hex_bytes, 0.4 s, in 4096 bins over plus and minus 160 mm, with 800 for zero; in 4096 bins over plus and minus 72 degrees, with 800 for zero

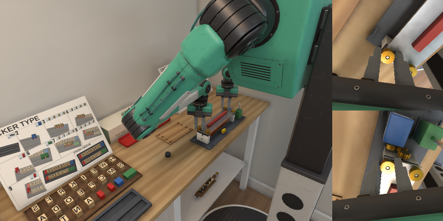R 302 605 1090, 0 100 0, 97 0 -25, 22. L 133 605 905, 1 100 0, 97 -1 -25, 21. Base. Camera 694, -2 49 87, 100 5 0

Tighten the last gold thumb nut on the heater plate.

7FE8008098008098B3E257F880080180B7FE8B2E28800800800
